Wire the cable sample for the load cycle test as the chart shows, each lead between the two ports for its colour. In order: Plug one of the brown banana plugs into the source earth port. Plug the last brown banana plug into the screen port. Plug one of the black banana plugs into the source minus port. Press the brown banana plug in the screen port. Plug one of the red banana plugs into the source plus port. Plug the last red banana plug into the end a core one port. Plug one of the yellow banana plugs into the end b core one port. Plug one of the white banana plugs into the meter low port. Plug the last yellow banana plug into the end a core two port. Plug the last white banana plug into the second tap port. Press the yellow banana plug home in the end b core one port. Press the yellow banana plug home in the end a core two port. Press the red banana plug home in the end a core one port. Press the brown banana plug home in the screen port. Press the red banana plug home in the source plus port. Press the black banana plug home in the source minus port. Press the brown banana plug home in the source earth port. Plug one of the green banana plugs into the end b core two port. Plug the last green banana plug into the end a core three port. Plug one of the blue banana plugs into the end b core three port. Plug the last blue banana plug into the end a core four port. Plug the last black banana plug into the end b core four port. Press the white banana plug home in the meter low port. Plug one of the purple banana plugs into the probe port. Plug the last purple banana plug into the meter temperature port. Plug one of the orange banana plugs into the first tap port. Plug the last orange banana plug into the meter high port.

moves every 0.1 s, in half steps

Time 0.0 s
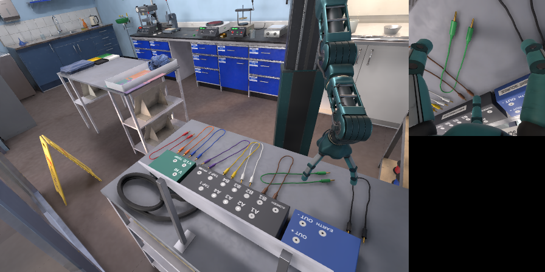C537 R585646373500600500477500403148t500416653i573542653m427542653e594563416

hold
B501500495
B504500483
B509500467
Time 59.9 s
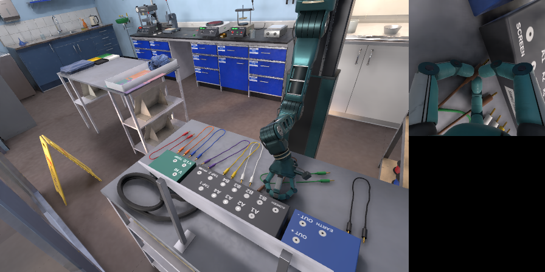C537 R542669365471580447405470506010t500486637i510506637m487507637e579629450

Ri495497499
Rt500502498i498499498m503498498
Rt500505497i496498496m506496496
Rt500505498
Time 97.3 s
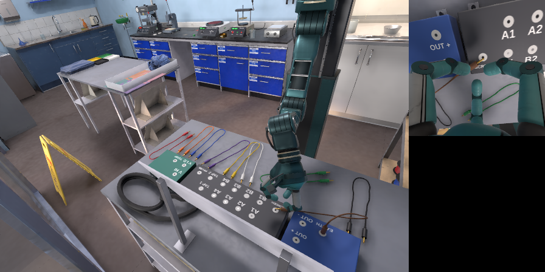C537 R539645345488599491475506597025t500479637i518510636m482510636e570612423

R512500501514490531500
R514502499514488531500
R514504499514488531500
R512506499514490531500
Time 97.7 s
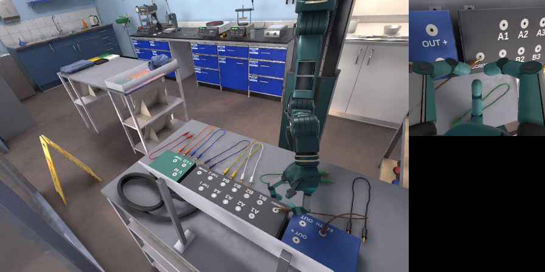C537 R541645345466594498468490594025t500479637i518510636m482510636e576612421

R512508499512490531500
R514510499512490529500
R512508499510492523500
R508506499507494517500
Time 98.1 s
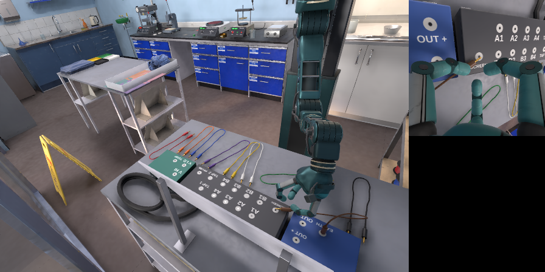C537 R543647345447585503465475590025t500479637i518510636m482510636e582613420

R506504500
hold
hold
R498500500500500500500
R498502500
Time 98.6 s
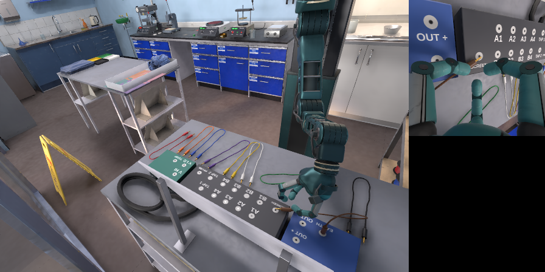C537 R544647345444583504465472589025t500479637i518510636m482510636e584614420

R496510500500506500500
R494520500500512500500
R494524500500516500500
R494524500500516500500
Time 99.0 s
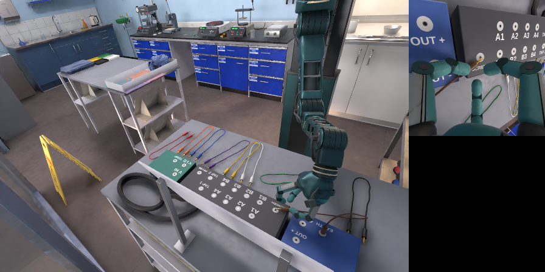C537 R543651345445583508472472592025t500479637i518510636m482510636e584613419

R496520498
R498518498
R500516500
R502514502
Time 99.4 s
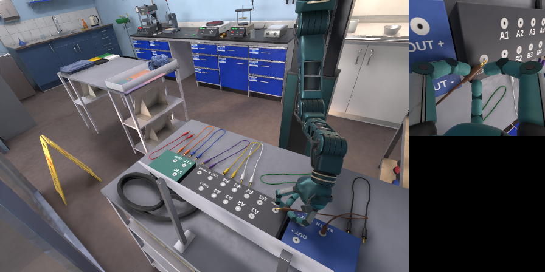C537 R542655345445583510475472593025t500479637i518510636m482510636e584613419

R502510502
R500504500
hold
hold
R500502500t500506500i496498500m504498500
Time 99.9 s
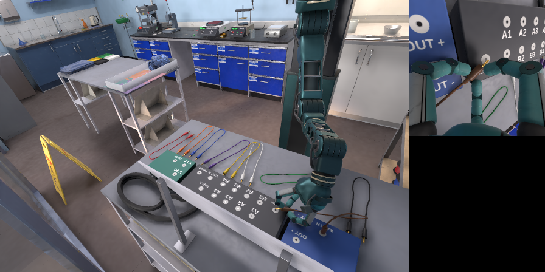C537 R542656345445583510475472593024t500480637i518510636m482510636e584613419

R500504500
Ri496498500m504498500
Rt500504500i496498500m504497500
Rt500499500i499500500m501500500
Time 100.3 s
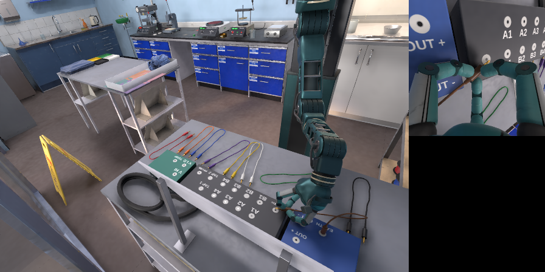C537 R542656345445583510475472593013t500486637i513508636m486508637e584613419

Rt500501499i498499498m503498498
Rt500502498i497498497m504498497
hold
hold
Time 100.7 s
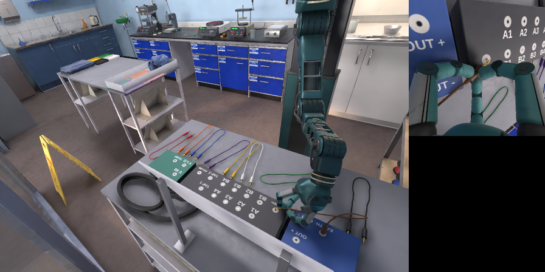C537 R542656345445583510475472593011t500486636i510506634m487508636e584613419

R500494500t500503499i498499500
R500486500
R498480498i500500501
R498480500t500502499m502498499
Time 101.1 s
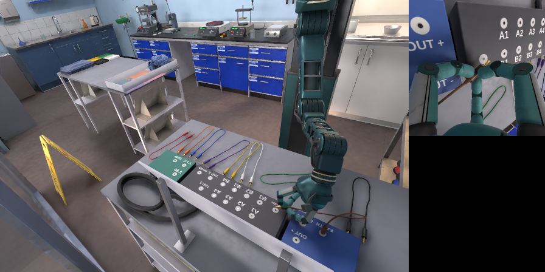C537 R542653345445583510475472593010t500486636i509505634m487508636e584613419

R500484500500502500500
R500492500
R500498500t500501499i501501501
hold
